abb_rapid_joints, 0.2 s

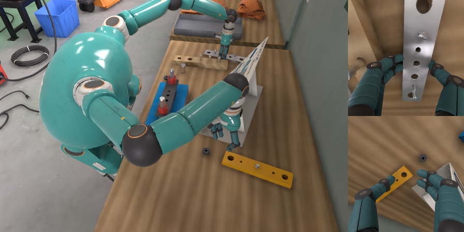R joints 115 88 -79 103 106 -92 -73, 490 -320 132, 0 0 -100, -43 90 0, 45, tips 0 -32 146, 12 31 147, -12 30 147. L joints 119 63 -117 56 -56 72 72, 631 381 16, -1 -3 -100, 44 90 -3, 47, tips 0 54 145, 12 -11 146, -12 -11 146. Torso joints 407. Base. Camera 310 -838 784, 2 70 -71, 100 -4 -1
T_ROB_R: MoveAbsJ [114.8,87.6,-79.0,103.4,105.5,-91.9,-73.4], vmax, fine, tool0;
T_ROB_R: g_MoveTo 45.1;
T_ROB_R: Set_thumb [0.0,-31.6,145.7];
T_ROB_R: Set_index [11.5,30.8,146.5];
T_ROB_R: Set_middle [-11.5,30.4,146.9];
T_ROB_L: MoveAbsJ [119.4,63.2,-116.7,56.0,-55.5,72.2,72.1], vmax, fine, tool0;
T_ROB_L: g_MoveTo 47.2;
T_ROB_L: Set_thumb [0.0,53.5,144.7];
T_ROB_L: Set_index [11.5,-10.9,146.2];
T_ROB_L: Set_middle [-11.5,-10.6,146.4];
Set_torso [406.5];
Set_base [0.0,0.0,0.0];

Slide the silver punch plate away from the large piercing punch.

T_ROB_R: MoveAbsJ [114.6,87.6,-79.1,103.6,105.4,-91.7,-73.3], vmax, fine, tool0;
T_ROB_R: g_MoveTo 45.8;
T_ROB_R: Set_index [11.5,31.5,146.5];
T_ROB_R: Set_middle [-11.5,30.5,146.8];
T_ROB_L: MoveAbsJ [120.7,64.5,-118.7,59.2,-55.3,71.0,73.1], vmax, fine, tool0;
T_ROB_L: g_MoveTo 32.2;
T_ROB_L: Set_thumb [0.0,10.8,137.8];
T_ROB_L: Set_index [11.5,14.9,132.5];
T_ROB_L: Set_middle [-11.5,15.0,133.0];
Set_torso [407.9];
Set_base [0.1,-0.1,0.0];
